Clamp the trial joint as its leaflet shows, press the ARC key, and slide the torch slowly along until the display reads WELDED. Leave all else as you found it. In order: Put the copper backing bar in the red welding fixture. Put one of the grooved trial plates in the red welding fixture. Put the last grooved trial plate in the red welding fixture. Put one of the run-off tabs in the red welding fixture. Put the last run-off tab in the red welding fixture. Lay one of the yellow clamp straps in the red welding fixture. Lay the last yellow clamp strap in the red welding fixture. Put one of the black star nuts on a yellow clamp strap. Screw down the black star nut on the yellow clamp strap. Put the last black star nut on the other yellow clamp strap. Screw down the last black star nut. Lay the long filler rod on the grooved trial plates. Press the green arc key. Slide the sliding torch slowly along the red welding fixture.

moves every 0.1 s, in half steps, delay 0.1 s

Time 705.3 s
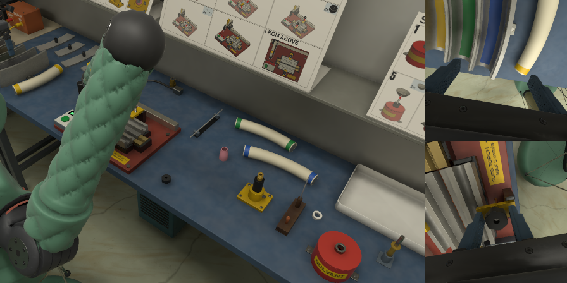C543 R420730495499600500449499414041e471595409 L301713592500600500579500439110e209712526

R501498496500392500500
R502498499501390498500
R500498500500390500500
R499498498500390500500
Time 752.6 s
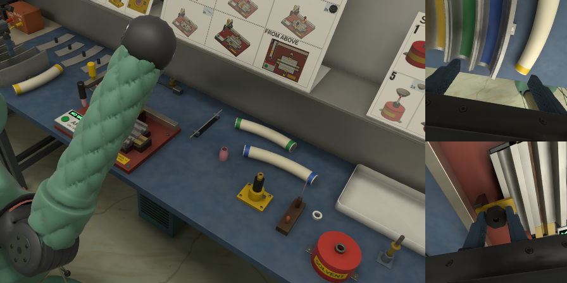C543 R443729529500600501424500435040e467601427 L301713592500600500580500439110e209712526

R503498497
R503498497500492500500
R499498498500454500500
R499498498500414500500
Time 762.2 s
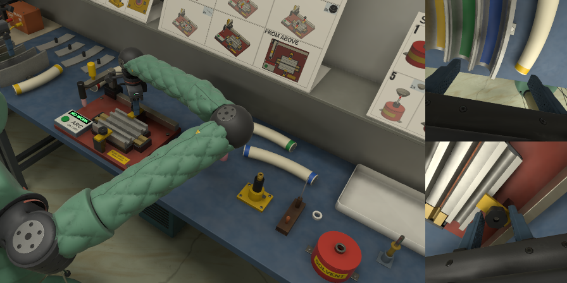C543 R443730529500600500451500587040e523662431 L301713592500600500580500439110e208712526

R501498496500388500500
R501496496500386500500e506538516
R499498498500388500500
R499496498500394500500
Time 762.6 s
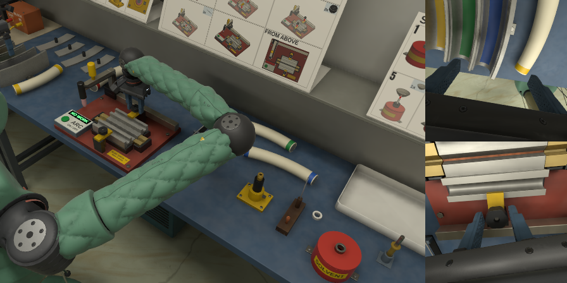C543 R443729529500600500403500523040e525670432 L301712592500600500579500439110e208712526

R501500498500434500500e501524513
R501498498500476500500
hold
hold
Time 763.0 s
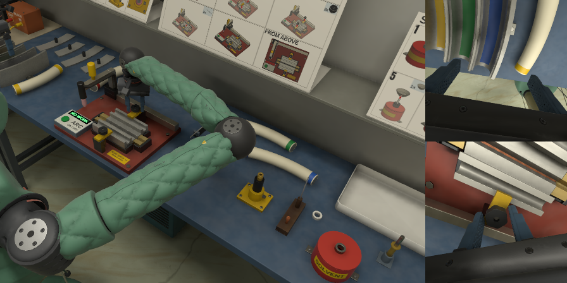C543 R443730529500600500400500494040e526672433 L301713592500600500579500439110e208712526

R501498496500500500460
hold
hold
hold
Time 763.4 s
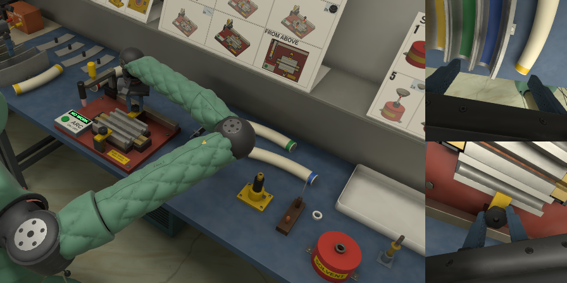C543 R443730529500600500400500494031e526672433 L301713592500600500580500439110e208712526

R501496498500508500500
R501496498500546500500
R501496498500586500500e488476505
R501498498500608500500
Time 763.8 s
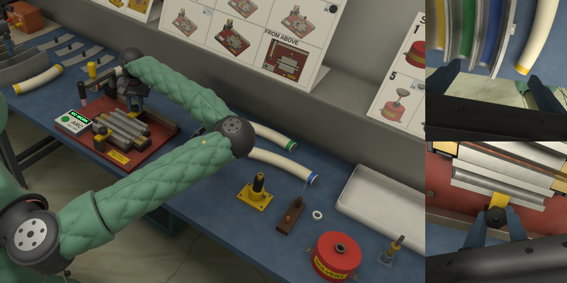C543 R443730529500600500403500524031e525670432 L301713592500600500579500439110e208712526

R501498498500612500500
R501496496500612500500e484470504
R501496496500614500500
R501496496500614500500e481460503
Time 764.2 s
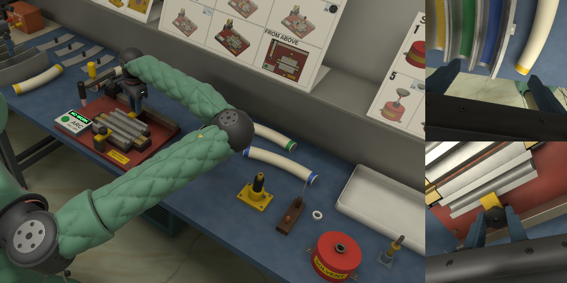C543 R443730529500600500451500587031e523663431 L301713592500600500579500439110e208712526

R501496496500612500500
R501496496500610500500
R501496496500614500500e478464505
R501498496500612500500
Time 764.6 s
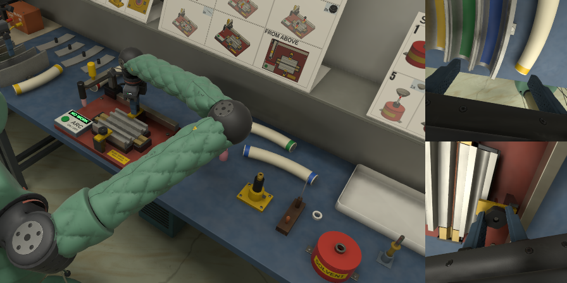C543 R443730529500600500540500592031e520654430 L301713592500600500579500439110e208712526

R501498496500610500500e474460506
R501498496500610500500
R501498496500612500500e469456507
R501498496500612500500
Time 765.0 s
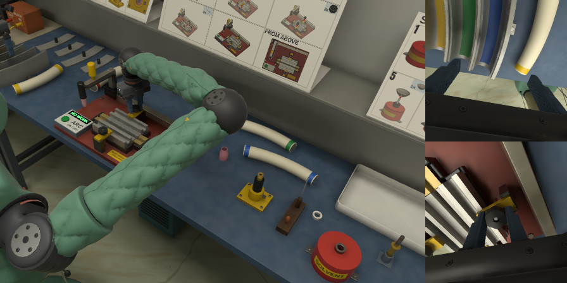C543 R443730529500600500590500544031e515644428 L301713592500600500580500439110e208712526

R499496496500610500500e465456507
R499496496499612502500
R499496496499614502500e457450507
R499496496500612500500
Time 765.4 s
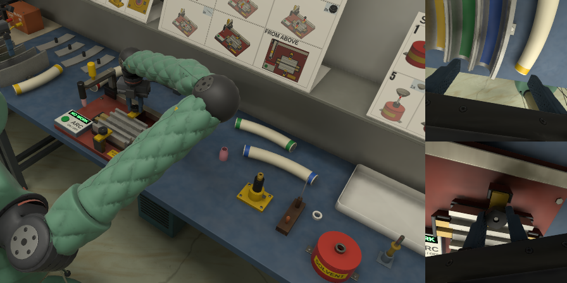C543 R443730529500600500594500465031e508634427 L301713592500600500579500439110e208712526

R499496496500612500500
R499496496500614500500e448450509
R499498496500610500500
R499498496500610500500e437448511
